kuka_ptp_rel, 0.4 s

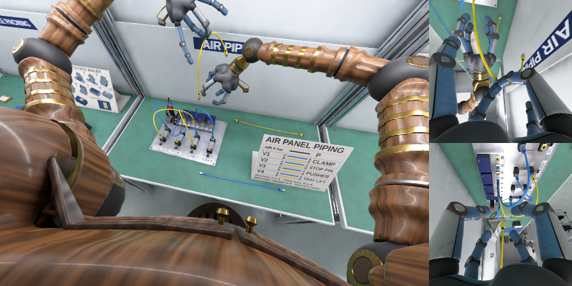R joints 19 93 -99 90 110 -49 -70, 688 188 341, -3 58 -82, -68 59 44, 70, tips 0 -45 179, 45 0 178, 0 45 178, -45 0 178. L joints 55 89 -67 92 113 -81 -87, 750 221 574, 16 -61 -78, 64 67 -39, 0, tips 0 7 164, 116 0 177, 0 -10 164, -116 0 177. Torso joints 444. Base. Camera 104 20 871, 49 13 -86, 25 -97 0

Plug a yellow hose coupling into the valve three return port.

R: PTP_REL {A1 0.22, A2 0.02, A3 0.09, A4 0.16, A5 0.01, A6 -0.10, A7 -0.04}
L: PTP_REL {A1 -0.07, A2 -0.02, A3 -0.02, A4 0.03, A5 -0.06, A6 0.05, A7 0.07}
